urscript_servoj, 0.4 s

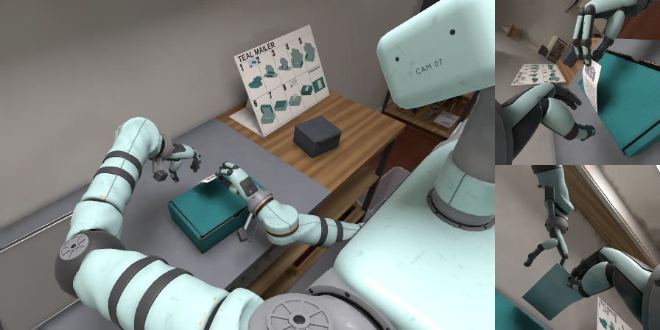R joints 9 1 -43 107 -72 -55 92, 472 -11 1015, 92 -1 -39, 39 -3 92, 0, tips 13 33 103, 18 41 104, 3 40 104. L joints 75 37 -63 72 121 -70 -34, 556 37 996, 13 -1 -99, 3 100 -1, 43, tips 13 -12 104, 17 -67 105, 4 -68 105. Torso joints 305. Base. Camera 23 332 1575, 52 -51 -68, -70 -71 0
servoj([0.1632, 0.0180, -0.7556, 1.8688, -1.2571, -0.9566, 1.6062]) # right
rq_move(255) # right
set_thumb([0.013, 0.033, 0.103]) # right
set_index([0.018, 0.041, 0.104]) # right
set_middle([0.003, 0.040, 0.104]) # right
servoj([1.3033, 0.6371, -1.0938, 1.2480, 2.1097, -1.2272, -0.5926]) # left
rq_move(118) # left
set_thumb([0.013, -0.012, 0.104]) # left
set_index([0.017, -0.067, 0.105]) # left
set_middle([0.004, -0.068, 0.105]) # left
set_torso([0.305])
set_base([0.000, 0.000, 0.0000])

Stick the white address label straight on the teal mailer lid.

servoj([0.1574, 0.0218, -0.7594, 1.8650, -1.2679, -0.9581, 1.6207]) # right
set_thumb([0.015, 0.052, 0.094]) # right
set_index([0.016, 0.026, 0.095]) # right
set_middle([0.004, 0.033, 0.099]) # right
rq_move(154) # left
set_thumb([0.012, -0.016, 0.104]) # left
set_index([0.017, -0.062, 0.105]) # left
set_middle([0.004, -0.058, 0.105]) # left
